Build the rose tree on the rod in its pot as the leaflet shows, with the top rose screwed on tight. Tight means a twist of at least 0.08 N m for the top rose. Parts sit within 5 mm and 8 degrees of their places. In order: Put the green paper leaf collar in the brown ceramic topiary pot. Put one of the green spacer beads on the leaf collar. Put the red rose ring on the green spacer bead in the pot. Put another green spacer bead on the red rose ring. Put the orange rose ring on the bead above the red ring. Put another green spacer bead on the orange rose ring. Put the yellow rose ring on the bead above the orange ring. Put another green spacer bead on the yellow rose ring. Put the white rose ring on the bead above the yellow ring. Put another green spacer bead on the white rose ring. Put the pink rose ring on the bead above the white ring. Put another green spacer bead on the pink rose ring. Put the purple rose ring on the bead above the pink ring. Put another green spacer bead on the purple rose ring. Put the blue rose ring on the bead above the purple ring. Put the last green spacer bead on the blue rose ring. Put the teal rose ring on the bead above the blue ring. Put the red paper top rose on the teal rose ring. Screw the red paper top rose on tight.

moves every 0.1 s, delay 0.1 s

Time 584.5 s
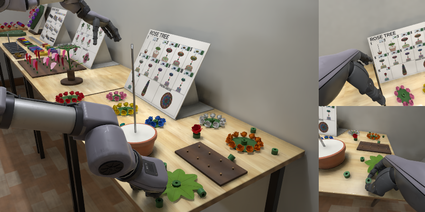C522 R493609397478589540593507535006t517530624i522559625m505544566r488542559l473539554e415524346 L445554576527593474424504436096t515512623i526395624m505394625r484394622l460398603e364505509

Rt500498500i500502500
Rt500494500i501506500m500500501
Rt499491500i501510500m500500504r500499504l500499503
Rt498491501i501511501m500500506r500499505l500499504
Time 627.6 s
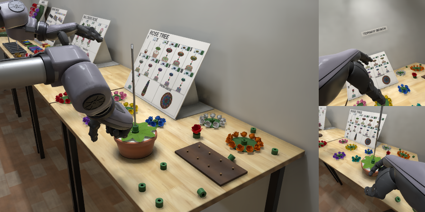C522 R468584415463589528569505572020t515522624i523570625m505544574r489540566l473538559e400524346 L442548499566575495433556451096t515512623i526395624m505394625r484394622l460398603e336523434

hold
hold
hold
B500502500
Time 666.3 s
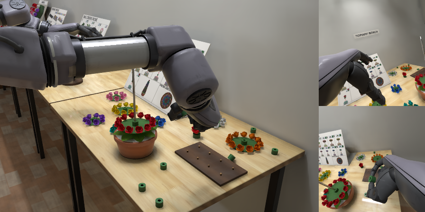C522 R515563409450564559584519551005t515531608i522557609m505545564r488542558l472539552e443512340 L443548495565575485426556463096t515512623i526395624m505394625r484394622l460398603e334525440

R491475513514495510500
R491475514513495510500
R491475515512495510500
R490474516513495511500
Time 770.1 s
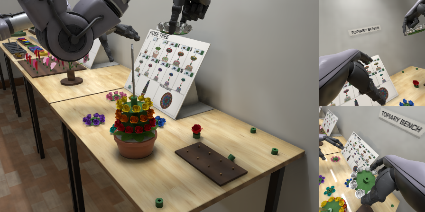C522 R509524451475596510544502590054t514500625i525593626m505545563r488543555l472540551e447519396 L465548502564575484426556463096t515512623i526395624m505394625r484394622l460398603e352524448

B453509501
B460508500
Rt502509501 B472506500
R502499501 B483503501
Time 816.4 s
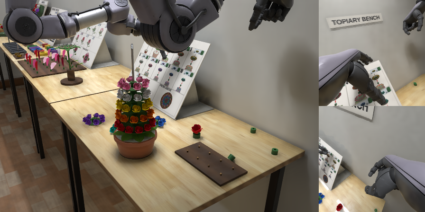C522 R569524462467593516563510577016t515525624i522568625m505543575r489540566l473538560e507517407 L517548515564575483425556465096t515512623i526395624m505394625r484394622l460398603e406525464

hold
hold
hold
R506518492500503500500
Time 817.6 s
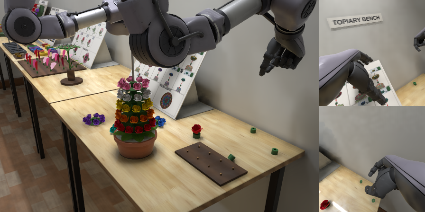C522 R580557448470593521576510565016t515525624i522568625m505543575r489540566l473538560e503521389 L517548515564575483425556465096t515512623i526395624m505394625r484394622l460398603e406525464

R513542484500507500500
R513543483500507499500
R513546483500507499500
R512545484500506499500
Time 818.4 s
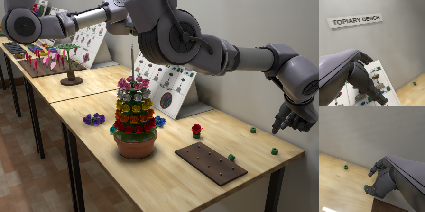C522 R589595436473593526585510552016t515525624i522568625m505543575r489540566l473538560e510518389 L517548515564575483425556465096t515512623i526395624m505394625r484394622l460398603e406524463

R500520502499501499500
R500516500
R500514499
R500508500
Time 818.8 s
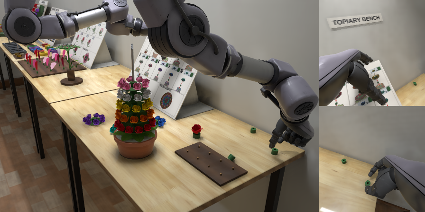C522 R589605437474593526585510551016t515525624i522568625m505543575r489540566l473538560e514516393 L517548515564575483425556465096t515512623i526395624m505394625r484394622l460398603e406524464

hold
hold
hold
hold
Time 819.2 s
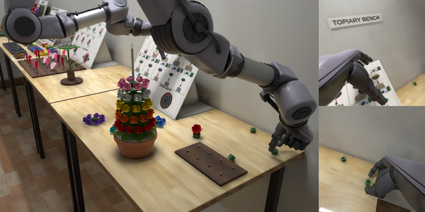C522 R588605437474593526586510551016t515525624i522568625m505543575r489540566l473538560e514516394 L517548515564575483425556465096t515512623i526395624m505394625r484394622l460398603e406524464

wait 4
R501504502
R501508503
R501507502
R499506501
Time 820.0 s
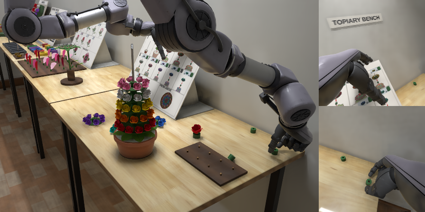C522 R589608438474593526586510551016t515525624i522568625m505543575r489540566l473538560e517514396 L517548515564575483425556465096t515512623i526395624m505394625r484394622l460398603e406524464

hold
R500501500
hold
hold
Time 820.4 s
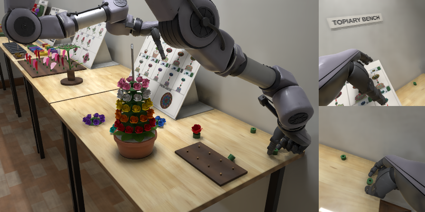C522 R588609438474593526585510551016t515525624i522568625m505543575r489540566l473538560e518514397 L517548515564575483425556465096t515512623i526395624m505394625r484394622l460398603e406524464

R501500499
hold
R501500500
hold
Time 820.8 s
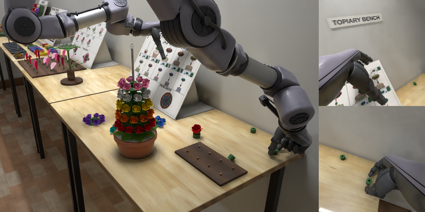C522 R589609437474593526586510551016t515525624i522568625m505543575r489540566l473538560e518513397 L517548515564575483425556465096t515512623i526395624m505394625r484394622l460398603e406524464

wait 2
Rt500503500i500497500
Rt500505500i500495500
hold
Rt500504500i500495500
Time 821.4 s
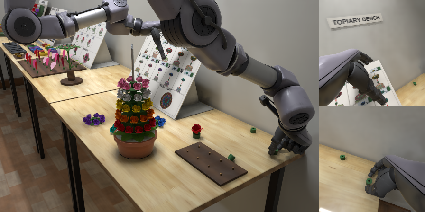C522 R589609438474593526586510551011t515528624i522565626m505543575r489540566l473538560e518513397 L517548515564575483425556465096t515512623i526395624m505394625r484394622l460398603e406524464

Rt500503500i500495500
Rt500503500i500495500
Rt500504500i500495500
Rt500501500i500498500
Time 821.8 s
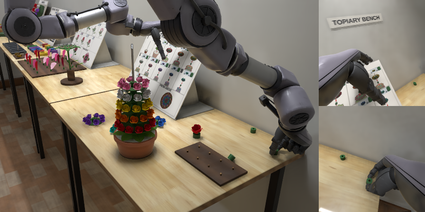C522 R589609438474593526586510551005t515531624i522560626m505543575r489540566l473538560e518513397 L517548515564575483425556465096t515512623i526395624m505394625r484394622l460398603e406524464

Rt500505499i499495498m500500498r500500499l500500499
Rt501508497i499492496m500500497r500500497l500500497
Rm500500497
Rt501509497i499491497m500500497r500500497
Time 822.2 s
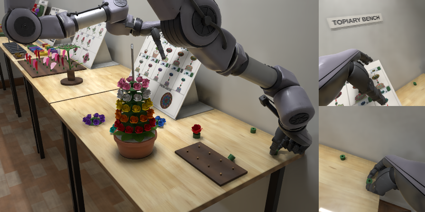C522 R589609438474593526586510551003t514533624i521558625m505543572r489540564l473538558e518513397 L517548515564575483425556465096t515512623i526395624m505394625r484394622l460398603e406525464

Rt502509498m500500497r500500497l500500498
Rm500500497l500500498
Rm500500497r500500497l500500498
Rm500500497l500500498
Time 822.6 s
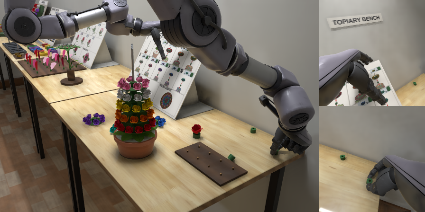C522 R589609438474593526586510551003t514533624i521558625m505543569r489540561l473538555e518513397 L517548515564575483425556465096t515512623i526395624m505394625r484394622l460398603e406524464

Rm500500497r500501497l500501498
hold
Rm500500497r500501498l500501498
hold
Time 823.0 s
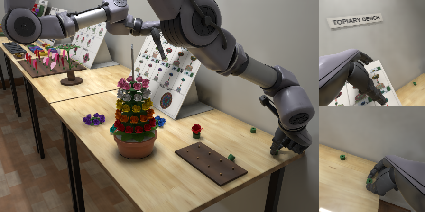C522 R589609438474593526586510551003t514533624i521558625m505543564r488541557l473539552e518513397 L517548515564575483425556465096t515512623i526395624m505394625r484394622l460398603e406524464

Rt503508498m500501498r500501498l500501498
hold
hold
R500497500
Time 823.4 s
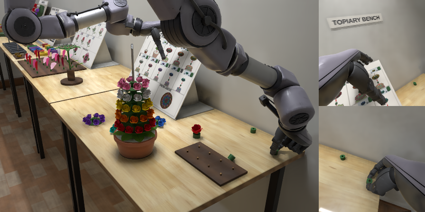C522 R589609438474593526586510551003t515533624i521558625m505544563r488542556l472540551e518513397 L517548515564575483425556465096t515512623i526395624m505394625r484394622l460398603e406524464

R501493499
R501488500
R500482501500499500500
R495473506500497500500
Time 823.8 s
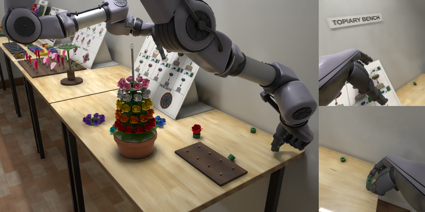C522 R589602438474593525585510552003t515533624i521558625m505544563r488542556l472540551e514516394 L517548515564575483425556465096t515512623i526395624m505394625r484394622l460398603e406525464

R490466509500496500500
R486463512501495500500
R485460514501494501500
R484458514500494501500
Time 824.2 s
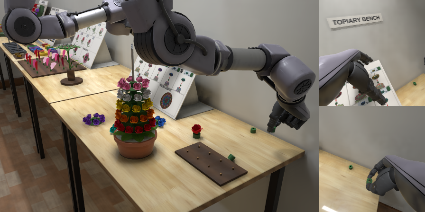C522 R583585443472593523581509558003t515533624i521558625m505544563r488542556l472540551e504521389 L517548515564575483425556465096t515512623i526395624m505394625r484394622l460398603e406525464

R484459513500494501500
R484460510501493501500
R484459509501493501500
R484460510500493501500
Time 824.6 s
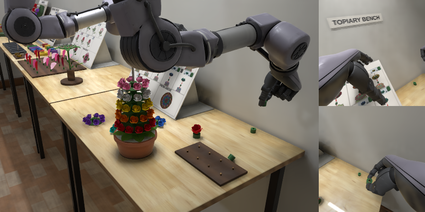C522 R576569447471593521576509565003t515533624i521558625m505544563r488542556l472540551e499523388 L517548515564575483425556465096t515512623i526395624m505394625r484394622l460398603e406525464

R484463512500494501500
R486461513500494501500
R487461514500493501500
R486460513501493501500
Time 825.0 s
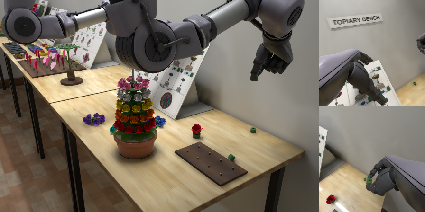C522 R570552452469593518570510571003t515533624i521558625m505544563r488542556l472540551e497523392 L517548515564575483425556465096t515512623i526395624m505394625r484394622l460398603e406525464

R485461512501493501500
R485461511500493501500
R486460512500494500500
R486459513500494500500
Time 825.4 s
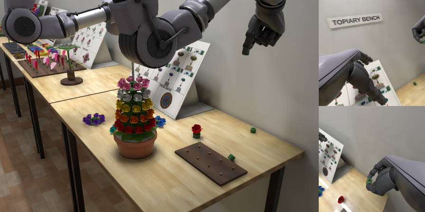C522 R563534457467593516563509577003t515533624i521558625m505544563r488542556l472540551e498522399 L517548515564575483425556465096t515512623i526395624m505394625r484394622l460398603e406524464

R485462512500494501500
R491476508500495501500
R497492503
hold
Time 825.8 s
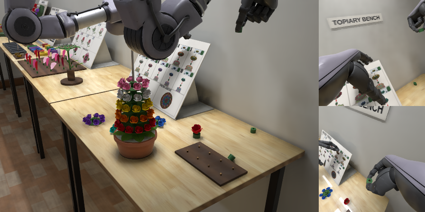C522 R559524459466593514558510581003t515533624i521558625m505544563r488542556l472540551e499520406 L517548515564575483425556465096t515512623i526395624m505394625r484394622l460398603e406524464

hold
B499500500
B494502500
B484505501
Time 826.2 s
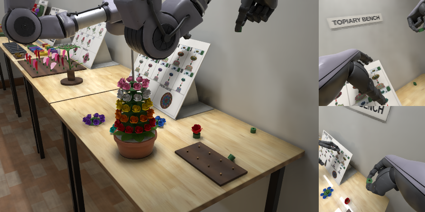C522 R558524459466593514558509581003t515533624i521558625m505544563r488542556l472540551e499520406 L516548515564575483425556465096t515512623i526395624m505394625r484394622l460398603e405525463

B473508502
B462511503
B454514503
B447516503
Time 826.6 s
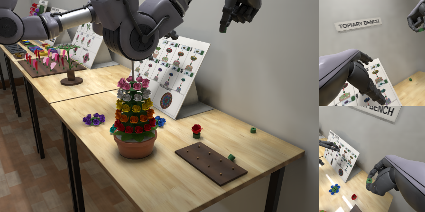C522 R540524455466593513557510581003t515533624i521558625m505544563r488542556l472540551e484520402 L497548510564575483425556464096t515512623i526395624m505394625r484394622l460398603e390525459

B441517503
B440517504
B439518504
B441517504
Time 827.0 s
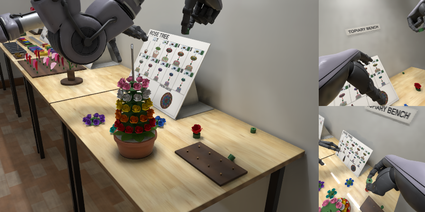C522 R515524449465593513557510582003t515533624i521558625m505544563r488542556l472540551e457520395 L472548504564575484426556464096t515512623i526395624m505394625r484394622l460398603e363525450

B443516504
B451514503
B457513502
B467510502
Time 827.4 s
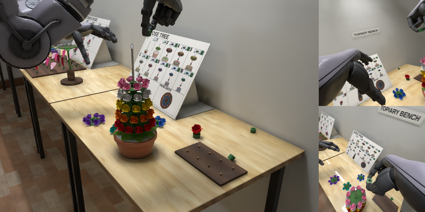C522 R492524443465593513556510582003t515533624i521558625m505544563r488542556l472540551e435520388 L449548497565575485426556463096t515512623i526395624m505394625r484394622l460398603e340524443

B477507502
B488504501
hold
hold
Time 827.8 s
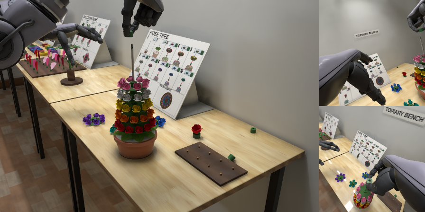C522 R485524442465593513556510583003t515533624i521558625m505544563r488542556l472540551e428520387 L442548495565575485426556463096t515512623i526395624m505394625r484394622l460398603e333524441

hold
hold
hold
hold
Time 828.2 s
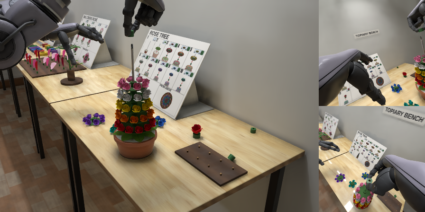C522 R486524442465593513555510583003t515533624i521558625m505544563r488542556l472540551e429520387 L442548496565575485426556463096t515512623i526395624m505394625r484394622l460398603e333525441

hold
R501503502
R502506504
R501508502
R499508500
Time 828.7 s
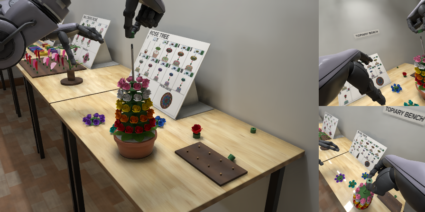C522 R486526443465593513555510583003t515533624i521558625m505544563r488542556l472540551e428520387 L442548496565575485426556463096t515512623i526395624m505394625r484394622l460398603e333524441

R499506499
hold
hold
hold
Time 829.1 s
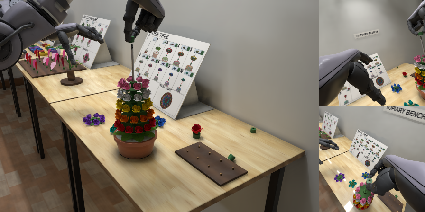C522 R486528443465593513555509583003t515533624i521558625m505544563r488542556l472540551e427521386 L442548496565575485426556463096t515512623i526395624m505394625r484394622l460398603e333524441

R501500501
R502501501
R502501501
R501502501
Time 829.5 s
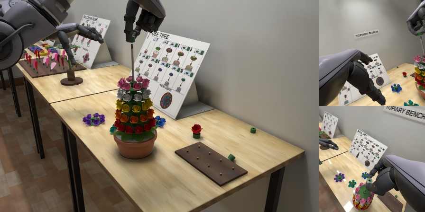C522 R487528443465593513555510583003t515533624i521558625m505544563r488542556l472540551e428520387 L442548496565575485426556463096t515512623i526395624m505394625r484394622l460398603e333524441

R500503501
R500504501
R500505500
R500505499
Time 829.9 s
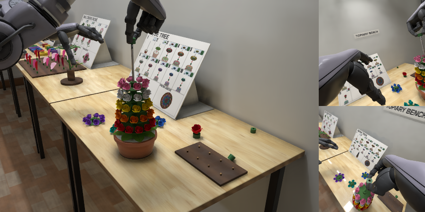C522 R487529443465593513555510583003t515533624i521558625m505544563r488542556l472540551e427521387 L442548496565575485426556463096t515512623i526395624m505394625r484394622l460398603e333524441

R500506499
R500506499
hold
R500501500
